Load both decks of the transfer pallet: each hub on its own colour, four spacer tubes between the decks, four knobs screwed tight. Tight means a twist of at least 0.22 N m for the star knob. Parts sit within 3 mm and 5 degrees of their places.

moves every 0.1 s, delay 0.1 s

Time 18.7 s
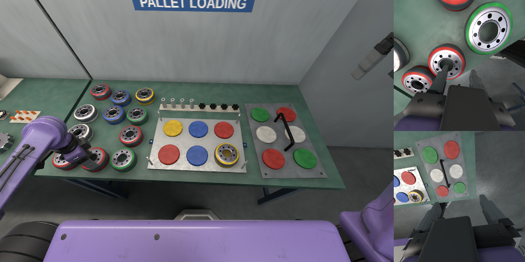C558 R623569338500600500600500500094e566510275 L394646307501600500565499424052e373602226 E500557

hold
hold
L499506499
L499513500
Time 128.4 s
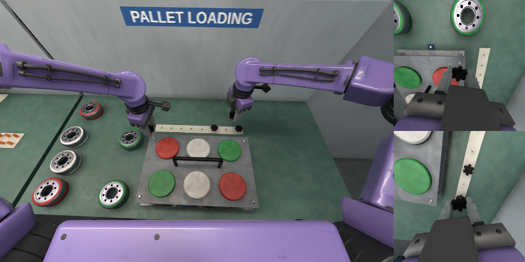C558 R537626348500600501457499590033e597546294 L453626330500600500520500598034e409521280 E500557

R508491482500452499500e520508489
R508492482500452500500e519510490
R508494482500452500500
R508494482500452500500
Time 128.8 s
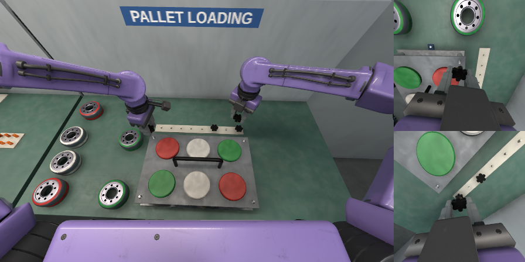C558 R540623342500600501417500556033e603548291 L453626330500600500520500598034e409521280 E500557

R508495483500452500500
R509495482500451500500
R509496482499451500500e516512489
R510496481499452499500e517513488
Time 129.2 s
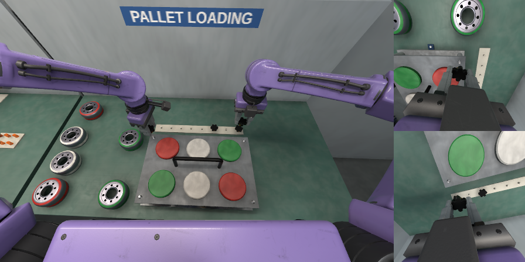C558 R543622336500600501400500504033e609551287 L453626330500600500520500598034e409521280 E500557

R509498481499453499500
R509500482500456500500
R507503484500461500500
R506505487500468500500
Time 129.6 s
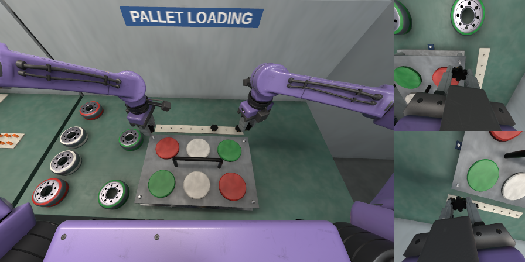C558 R547621330500600501411500454033e614555283 L453626330500600500520500598034e409521280 E500557

R504507490500475500500
R503509493499483500500
R502511496499489500500
R501511499500494500500
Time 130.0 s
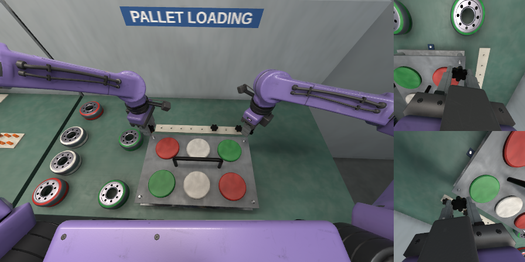C558 R548623327500600500427500431033e617558281 L453626330500600500520500598034e409521280 E500557

R501511500
R500507500
R500503500500499500500
hold
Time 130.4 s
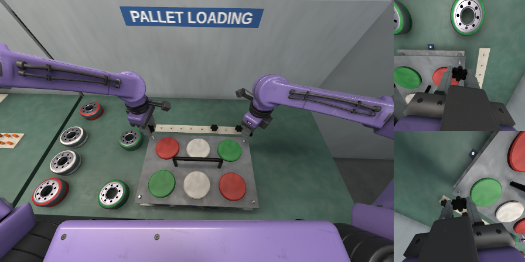C558 R549627327500600500430500429033e617559281 L453626330500600500520500598034e409521280 E500557

hold
hold
R500504499 L500505500
R501509499 L500510500
R501514499 L500515501
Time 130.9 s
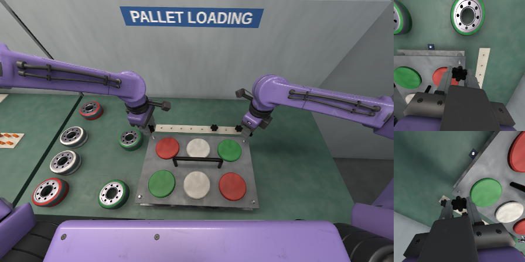C558 R549627327500600500430500428033e617559281 L453626330500600500520500598034e409521280 E500557

R501516499e501510501 L501518501
R501518500 L501518501
R500518500 L501517500
R501516500 L500515500
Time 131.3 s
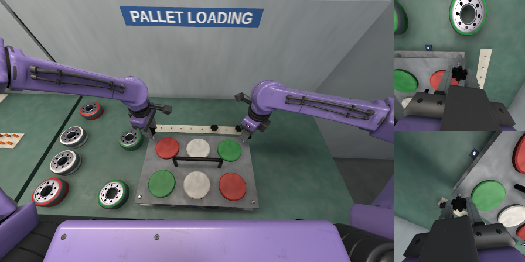C558 R549632326500600500430500428033e617562281 L453631330499600500520500598034e411523283 E500557

R501514499 L500514499e501507508
R501510499 L500511499
R500507499 L500509500
R501505499
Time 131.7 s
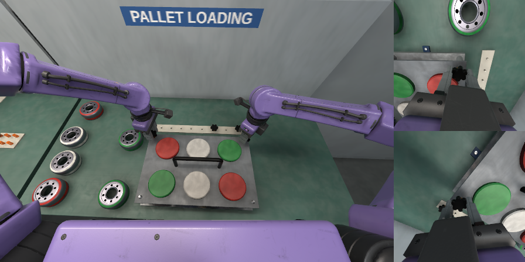C558 R549637326499600500430500428033e617564282 L453636330499600500520501598034e412525285 E500557

hold
L502501500
hold
hold
R501504499500523500500 L502501500500523500500
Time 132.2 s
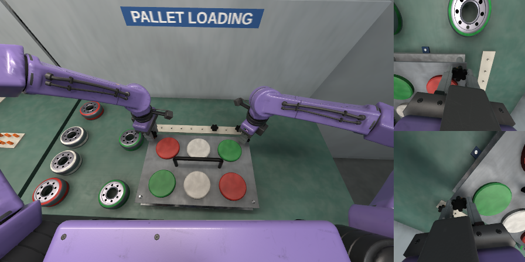C558 R549637326499600500430500428033e618564282 L453637330499600500520501598034e412525286 E500557

R501504499500545500500e499496500 L502501500500545499500e479516502
R501503499500563500500e498493501 L502501500500564499500
R501503499500570500500 L502502500500571499500
R501503499500572500500 L502502500500573499500e472527502
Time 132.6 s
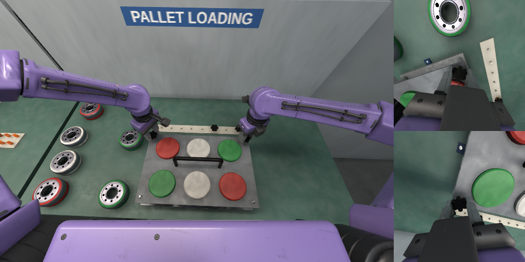C558 R549637327500600500406500467033e617563282 L453637331499600500562501578034e408529286 E500557

R501503498500573500500 L502502500500573499500
R501503498500573500500e497491501 L502503500500573499500e476528501
R500503498500573500500 L502503500499573499500
R500503498500572500500 L502503500499573499500e480527501
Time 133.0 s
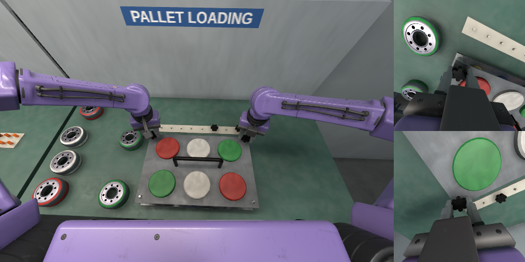C558 R549637327500600501411500546033e616559282 L453637332499600500600501509034e400536287 E500557

R500503498500572500500 L502503500499573499500
R500504498500572500500e496489501 L501503500499573499500e484525501
R500504498500573500500e496489501 L501503500499574499500
R500504498500573500500e496489501 L501503500499574500500
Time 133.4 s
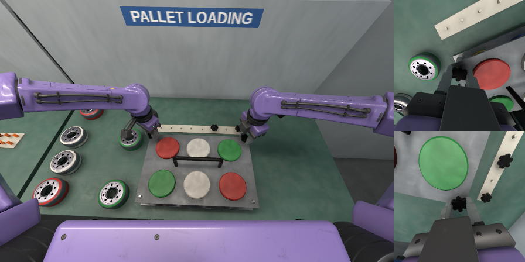C558 R549637328501600501471499596033e615555283 L453637332500600500575501434034e394544287 E500557

R501504498500573500500e494487501 L501503500499574500500
R501504498500573500500e494486501 L501503500499573500500
R500504498500573500500e493485501 L501503500499573500500
R500504498500573500500e492484501 L501503500499573500500
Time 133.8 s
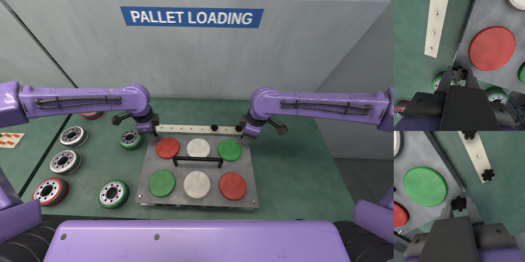C558 R549637328501600500549499587033e614551283 L454638332500600500503500400034e390550287 E500557

R500504499500573500500e490483502 L501503500499574500500
R500504499500573500500e488481502 L501503500499574500500
R500504499500573500500e488481502 L501503500499574500500
R500504499500573500500e487480501 L501503500499573500500
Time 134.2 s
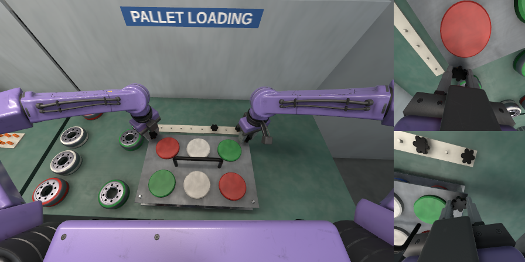C558 R550637328501600500597499524033e610545283 L454638331500600500429500429034e387556287 E500557

R500504499501573500500e485479501 L501502500500573500500
R500504499500573500500e483478501 L501502500500573501500
R501504499500573500500e481477501 L501502500500574501500
R501504499500573500500e479477501 L501502500500574501500
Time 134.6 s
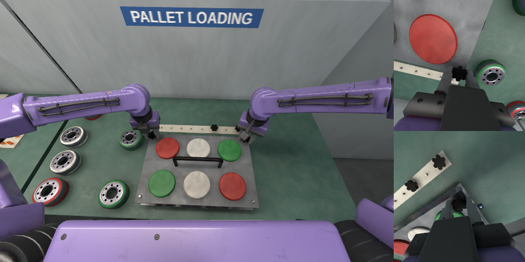C558 R550637327500600500585500447033e606538283 L454638330500600500400500503034e386560286 E500557

R501504499500569500500e478478501 L501502500500570501500
R501503499500550500500 L501502500500551501500
R501503499500529500500
hold
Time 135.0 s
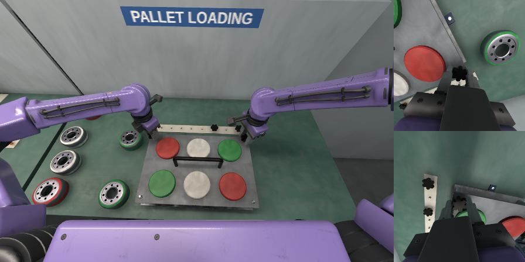C558 R550637327500600500532500405033e600531283 L454638330500600500425500567034e385564286 E500557

hold
hold
hold
R501503499500500500514 L500502500500501500515
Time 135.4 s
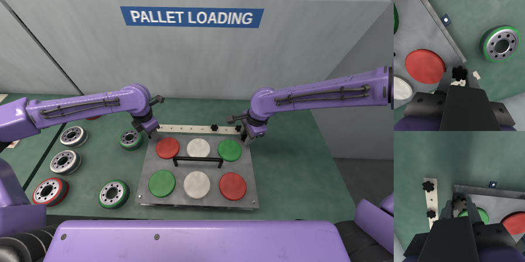C558 R550637327500600500526500403033e598530283 L454638330500600500429500570034e385565286 E500557

L500502500500501500513
hold
hold
R500500499500489500500 L500500500500488501500
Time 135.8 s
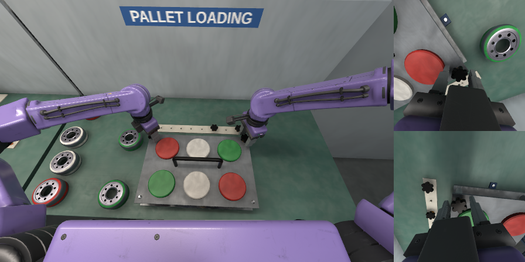C558 R550638326500600500526500403047e598530283 L453638330500600500429500571047e385565286 E500557

R500500499500468500500e512512500 L500500500500468501500
R500500500500449500500 L500501500500448500500
R501500500500437500500e521523500 L501500500500437500500e502490500
R501500500500433500500 L500500500500433500500
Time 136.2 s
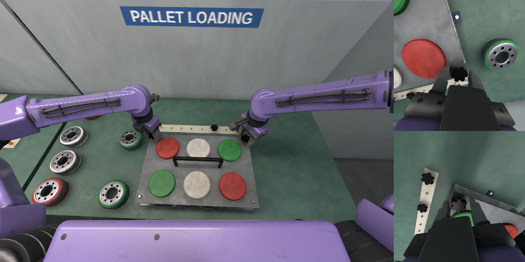C558 R550638327500600500558500419047e601533283 L454638330500600500409500541047e385563286 E500557

R501500499500432500500e519523499 L500500499500432500500
R501500500500431500500 L500500499500431501500
R500500500500431500500e515522499 L500500499500431501500e504488502
R500500501500431500500 L500500500500431501500
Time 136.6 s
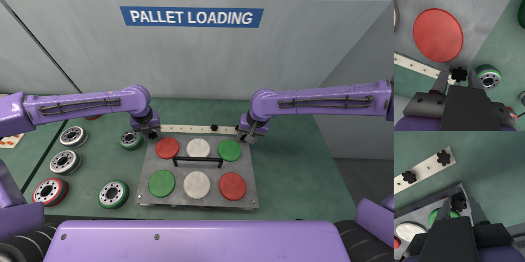C558 R550638327500600500598500482047e607540283 L454638330500600499406500467047e386559286 E500557

R500501501500431500500e512521500 L500500500500431500500
R500501501500431500500 L500500500500431500500
R500501501500431500500e509519500 L500500500500431500500e505487501
R499500500500432500500 L500500500500431500500
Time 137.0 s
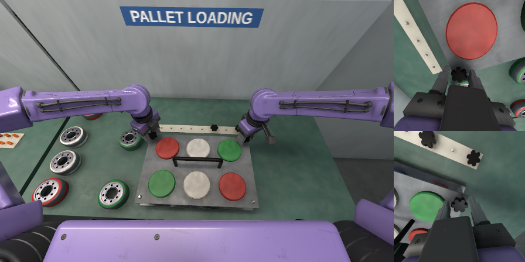C558 R549638328500600500583500556047e611546283 L454638331500600500456500410047e388555286 E500557

R500500500500432500500e507516500 L500500500500431500500
R500500500500431500500 L500499500500431501500e508484501
R500500500500431500500 L501499500500431500500
R500500500500431500500 L501499500500431500500
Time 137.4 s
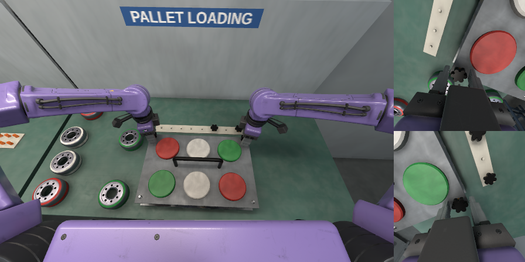C558 R548638328501600500521500598047e613552283 L454638332500600500531500405047e390550287 E500557

R500500500500432500500e505514499 L500499500500432500500e510482500
R500500500500431500500 L499499500500432500500
R500501499500431500500 L499499500500431500500e512482500
R500500499501431500500 L500499500500431500500
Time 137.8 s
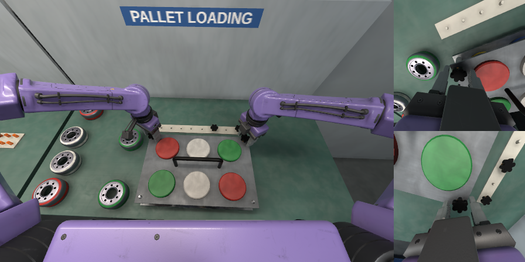C558 R548638327501600500446500584047e615556283 L453638332500600500589500454047e393544287 E500557

R500500499500431500500e505513498 L500500499500431500500e515480500
R501500500500431500500 L500500499500431500500
R501500500500431500500 L500500499500431500500e519479499
R501500500500432500500 L500499500500431500500
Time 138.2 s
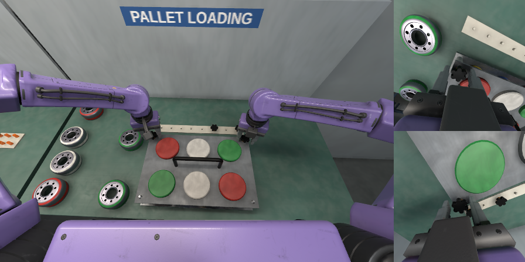C558 R548638326500600500403500523047e616560282 L452638331500600500596500529047e398537287 E500557

R500500500500432500500 L500500501500432500500e523478499
R500499500500437500500 L500500501500437500500
R499500500500446500500 L500500501500446500500e521484500
R500500500500461500500 L500500501500461500500
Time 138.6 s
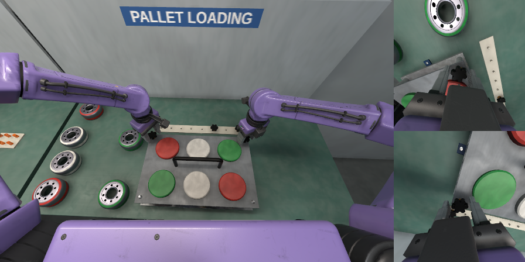C558 R549638326500600501413500451047e617563282 L452638330500600500551500586047e406530286 E500557

R500500500500477500500 L500500501500478500500
R500500500 L499500500500490500500
hold
R499500499500500500473 L500500500500500500474
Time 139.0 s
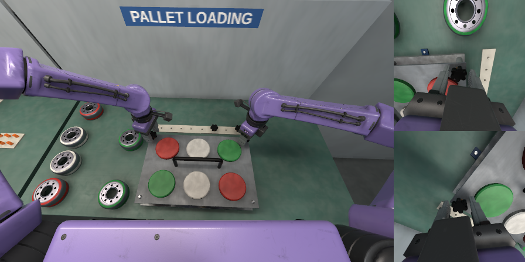C558 R549638326500600500429500429047e617564282 L452638330500600500526500597047e410527286 E500557

hold
R499500499
hold
R499500499500512500500e500502500 L501500500500512500500
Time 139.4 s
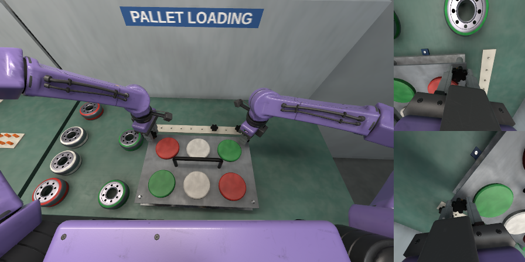C558 R549638326500600501429500429034e617564282 L452638330500600500526500597034e410527286 E500557

R500500499500533501500 L501500500500534500500
R500501499500553501500 L501500500500555500500e477519502
R500501500500565500500 L501500500500567500500
R500501500500570500500e498491501 L501500500500572500500e472526502
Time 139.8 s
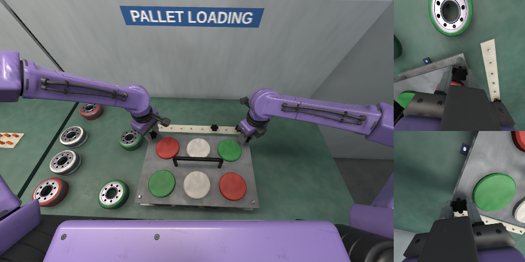C558 R549638326500600501408500460034e618563282 L452638330500600500559500580034e407529286 E500557

R500501500500571500500 L501500500500573499500
R501501500500571500500 L501500500500573499500e477526501
R501501500500571500500e497490501 L501500500500573499500
R501501500500571500500 L501500500500573500500
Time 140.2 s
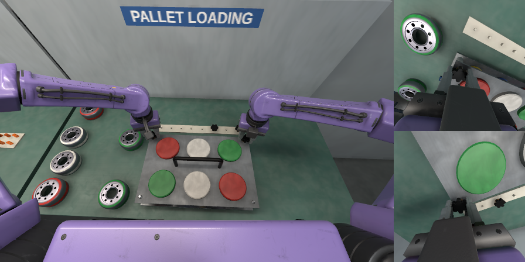C558 R548638326500600500407500537034e617560282 L453638331500600500599500512034e399537287 E500557

R502501500501571500500 L502500500500573500500e484524500
R502501500501571500500 L502500500499573500500
R502501500501571500500e497489500 L502500501499573499500
R502501500501571500500 L502500501499573500500
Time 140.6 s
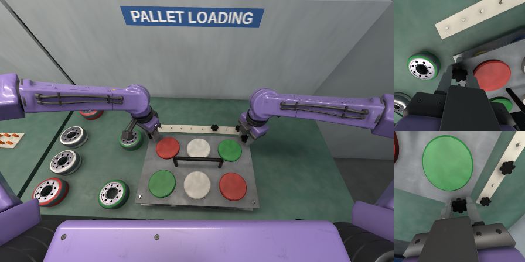C558 R548638327501600500461500592034e616556282 L453638332500600500577500436034e394544287 E500557

R502501500500571500500 L502500500499573500500e489521500
R502500499500571500500 L502500500499573500500
R502500499500571500500e494486500 L502500500499573500500
R502500499500571500500 L502500500499573500500
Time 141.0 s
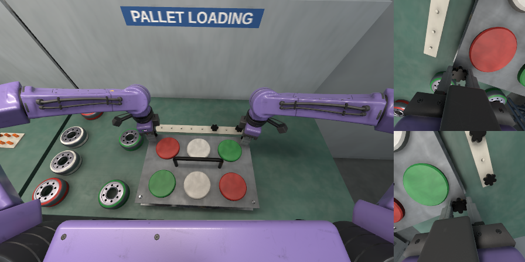C558 R549638328500600500539500592034e614552283 L454638332500600500506500400034e390551287 E500557

R502500499500571500500e493485501 L502500500499573500500e494517499
R501500498500571500500 L502500500499573500500
R501500498500571500500e490483501 L502500500499573500500
R501500498500571500500 L502500499499573500500
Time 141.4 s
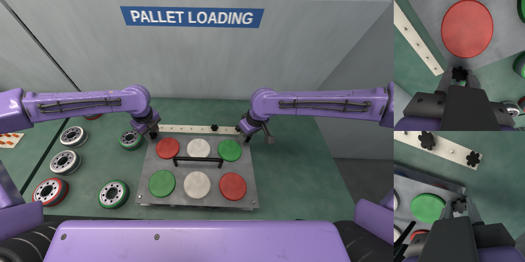C558 R550638328500600500593500537034e611547283 L454638331500600500431500428034e388556286 E500557

R501500498500571500500e488481501 L501500499499573500500e497516499
R501500498500571500500 L501500499499573500500
R500500498500571500500e484479501 L501499499499573500500
R500500498500571500500 L501499499499573500500
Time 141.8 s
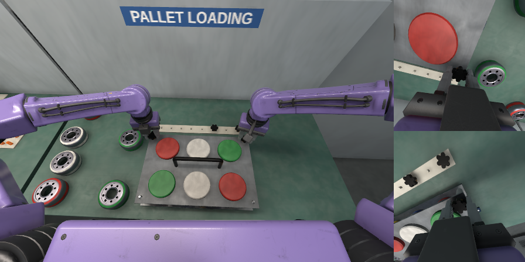C558 R550638328500600500591500459034e607540283 L454638330500600500400500501034e386561286 E500557

R500500497500571500500e481478500 L501499500500573500500e498513500
R500499497500571500500 L501499500500573500500
R499499497500571500500 L501499500500573500500e500514501
R499499498500559500500e467472499 L501499500500561500500
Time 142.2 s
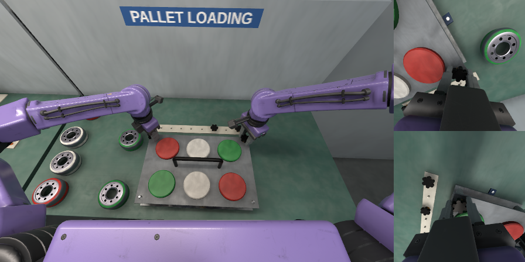C558 R550638327499600500534500406034e601533283 L453638330500600500432500574034e385565285 E500557

R499499498500538500500 L501499500500539500500
hold
hold
hold
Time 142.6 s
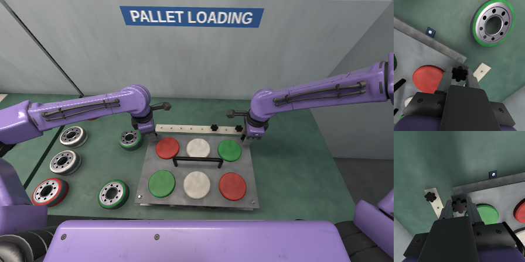C558 R550638326500600500492500400034e593526283 L453638330500600500470500595034e385567285 E500557

hold
R499499499500500500515 L501499500500500500514
R499499499500499500513 L501499500500500500513
hold
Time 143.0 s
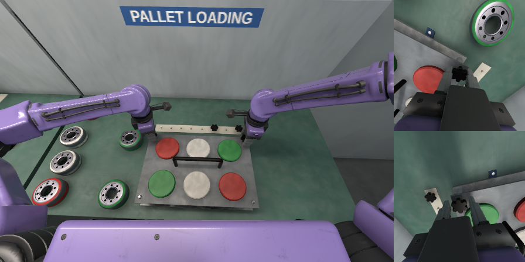C558 R550638326500600500491500400048e593526283 L453638330500600500471500596047e384567285 E500557

hold
R500500500500496500500 L500500500500496500500
R500501500500479500500 L500501500500478500500
R499501500500458500500e517515502 L500501499500458500500
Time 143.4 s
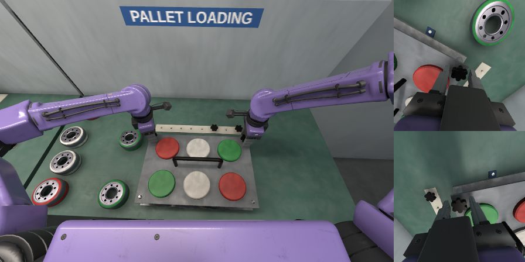C558 R550638326500600500494500400047e593526283 L453638330500600500469500595047e385567286 E500557

R500501500499441500500 L500501499500441500500
R501500501500434500500e526524501 L501500499500434500500e502491501
R501500500500432500500 L500500500500432501500
R501500500500432500500e523525500 L500500500500431500500
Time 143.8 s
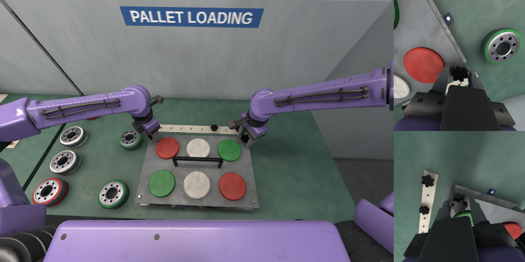C558 R550638327500600500554500416047e598531283 L454638330500600500419500559047e385564286 E500557

R500500500500432500500 L500499500500431500500
R500500500500431500500e519524500 L500500500500431500500e503489501
R500500500500431500500 L500499500500431500500
R500500500500431500500e514522500 L500499500500431501500
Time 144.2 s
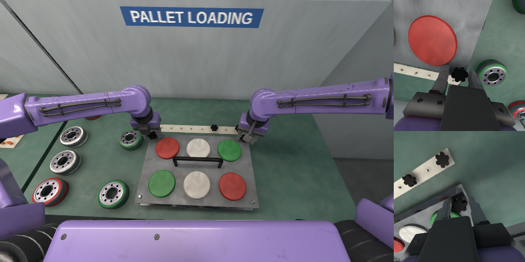C558 R550638328500600500597500477047e606539283 L454638330500600500401500485047e386561286 E500557

R500500500500431500500 L500499500500431500500
R499500500500432500500e512520499 L500499500500431500500e505488501
R500500500500432500500 L500499500500431500500
R500500500500432500500e510518499 L500500500500432500500
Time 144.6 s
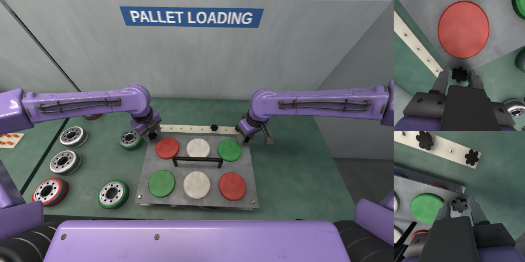C558 R549638328500600500586500551047e610545283 L454638331500600500440500420047e387556286 E500557

R500500500500431500500 L500500500500432500500e506486501
R500500500500431500500 L499500500500431500500
R500500500501431500500 L499500500500431500500e508485501
R500500499501431500500 L500500500500431500500
